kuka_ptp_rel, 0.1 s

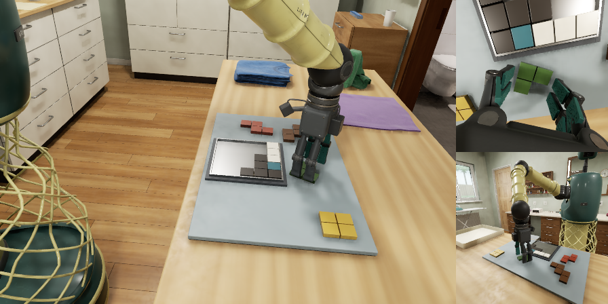R joints 117 36 30 82 -56 -55 -113, 853 -376 860, 0 0 -100, 69 72 0, 73. Torso joints 631. Camera 510 -978 1292, 21 83 -53, 98 -21 5

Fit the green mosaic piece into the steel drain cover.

PTP_REL {A1 -0.26, A2 -0.12, A3 -0.02, A4 -0.07, A5 -0.01, A6 0.23, A7 0.06}
